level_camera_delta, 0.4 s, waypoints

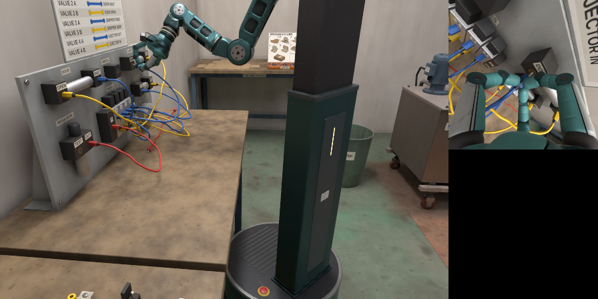R -329 195 1201, -76 64 12, -18 -38 90, 10, tips 0 -15 137, 7 4 133, -14 8 137. Base. Camera 1290, -1 42 91, 100 2 0

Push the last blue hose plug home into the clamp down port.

R499503501500500500490t500506495i499500500m508493493 B500500500
